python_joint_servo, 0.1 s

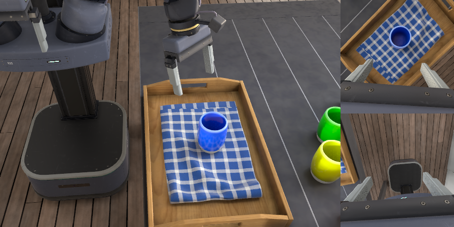R joints -42 41 2 70 -16 83 47, 438 79 1053, 0 0 -100, 0 -100 0, 110. L joints 17 17 -10 94 -25 46 26, 460 472 956, 22 18 -96, 65 -76 0, 104. Torso joints 475. Camera 1054 362 1457, -69 6 -72, 8 100 1
right.servo_j([-0.731, 0.721, 0.029, 1.225, -0.274, 1.448, 0.823])
right.gripper.move(0.110)
left.servo_j([0.294, 0.288, -0.182, 1.643, -0.434, 0.808, 0.455])
left.gripper.move(0.104)
torso.move(0.475)

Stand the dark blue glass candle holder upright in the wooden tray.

finish()
